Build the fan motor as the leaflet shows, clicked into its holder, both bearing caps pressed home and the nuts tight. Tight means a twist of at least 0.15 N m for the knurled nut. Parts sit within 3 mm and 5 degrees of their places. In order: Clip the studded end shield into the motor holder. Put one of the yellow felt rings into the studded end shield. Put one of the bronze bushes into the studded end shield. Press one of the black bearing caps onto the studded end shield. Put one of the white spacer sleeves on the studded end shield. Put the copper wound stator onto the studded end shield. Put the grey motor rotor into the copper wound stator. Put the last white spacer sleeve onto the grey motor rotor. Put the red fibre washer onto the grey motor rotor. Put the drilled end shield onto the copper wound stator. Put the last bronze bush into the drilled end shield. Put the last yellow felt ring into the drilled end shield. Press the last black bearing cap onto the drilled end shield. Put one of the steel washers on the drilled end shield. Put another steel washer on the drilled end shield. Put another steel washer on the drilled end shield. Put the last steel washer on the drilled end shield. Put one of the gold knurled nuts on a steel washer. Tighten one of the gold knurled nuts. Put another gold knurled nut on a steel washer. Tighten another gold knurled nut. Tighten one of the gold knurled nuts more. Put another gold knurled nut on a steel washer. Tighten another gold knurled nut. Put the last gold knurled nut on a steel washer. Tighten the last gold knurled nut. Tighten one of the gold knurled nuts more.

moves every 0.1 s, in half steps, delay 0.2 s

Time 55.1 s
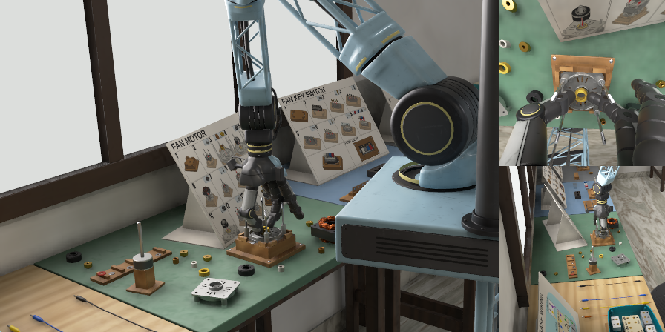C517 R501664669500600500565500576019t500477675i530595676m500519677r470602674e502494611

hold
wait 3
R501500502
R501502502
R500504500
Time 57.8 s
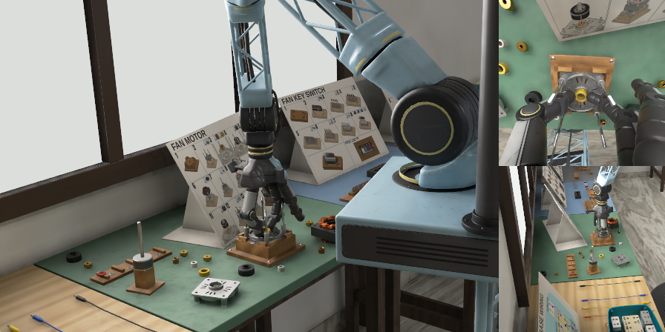C517 R501665669500600500566500576019t500476675i530595676m500518677r470602674e502495612

hold
hold
R500502500t500504499i500503499m500496499r500508495
R500504500i500506497r500510494
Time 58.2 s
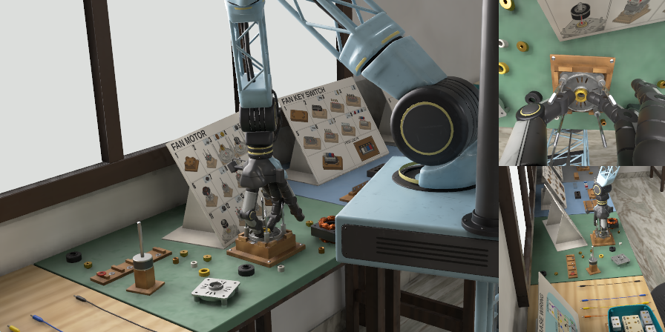C517 R501665669500600500566500576019t500476675i530595676m500518677r470602674e502495612

Ri500507497r500510493
Ri500506497r500507495
hold
Ri500503498r500499500
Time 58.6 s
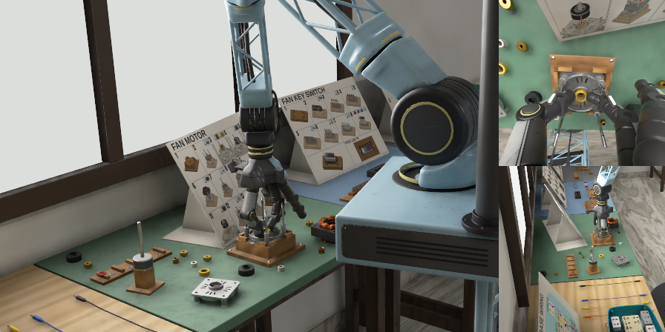C517 R501665669500600500566500576019t500476675i530603673m500518677r470611668e502495612

hold
hold
Rt500502500m500498500
Rt500499500i500499501m500499500r500502499
Rm500501500
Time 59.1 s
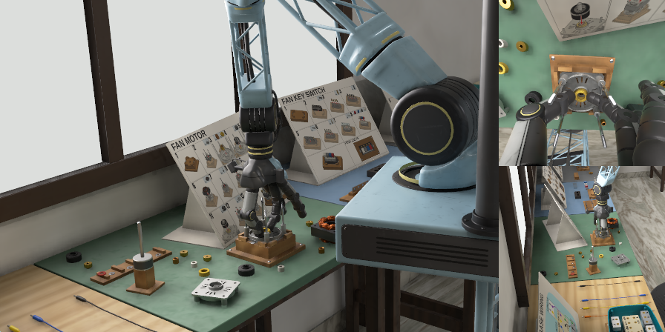C517 R501665669501600500566500576019t500476675i530605671m500518677r470610668e502495612

Rr500501500
Rt500499499m500502500
Rt500499500
Rt500498500m500504501
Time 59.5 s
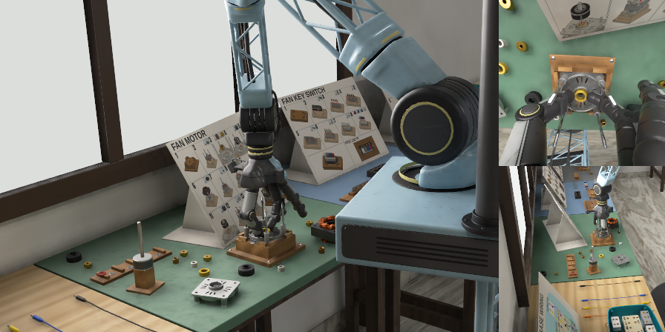C517 R501665669500600500566500576021t500475675i530604672m500519676r470613667e502495612

hold
Rt500499500m500503501
Rm500501500
Ri500502498m500501500r500501499
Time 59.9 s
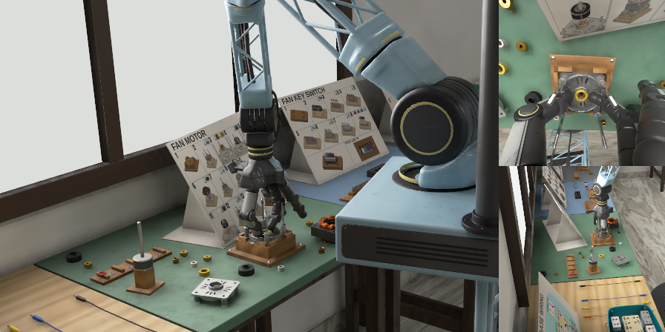C517 R501665669500600500566500576026t500473675i530604672m500523677r470612667e502495612

Ri500511493m500502500r500507495
R500498500t500499501i500515490m500502501r500509493
Ri500514490m500502501r500509492
R499498498i500509492r500506495
R499496498i500506495m500501500r500504496
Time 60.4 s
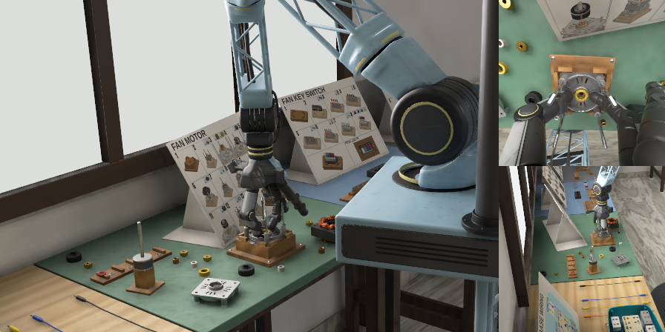C517 R501665669500600500565500576029t500472676i530618663m500525678r470620661e502495612

hold
Rr500504496
Rr500503497
hold
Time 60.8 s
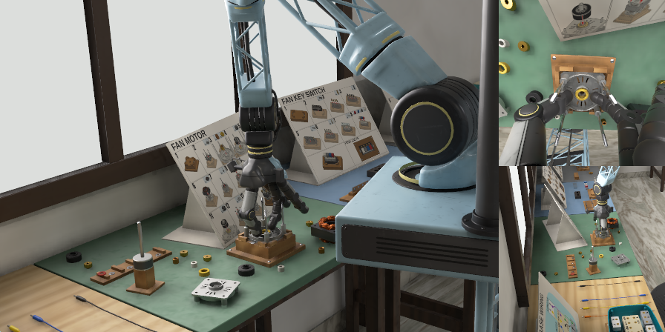C517 R501665668500600500565500576030t500472676i530624657m500526678r470621661e502494612

hold
R502486499i500500499r500503497
R502470499
R500450500i500502498r500503497
R500438500r500503497e512466459
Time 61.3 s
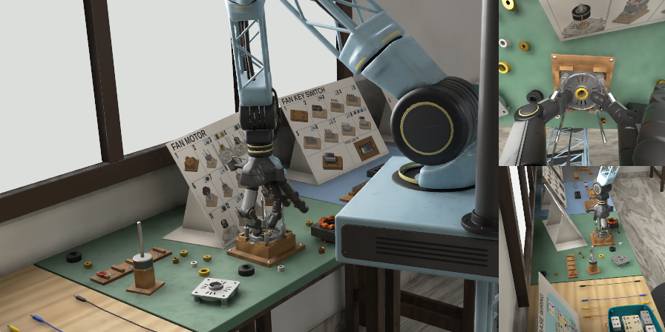C517 R501662668500600500566500575030t500472676i530621660m500526678r470619662e503492610

R504434500r500506494e516464458
R510438498500502500500r500507494e519466460
R519452498500510500500e519474469
R531468495498520501500r500505496e515480480
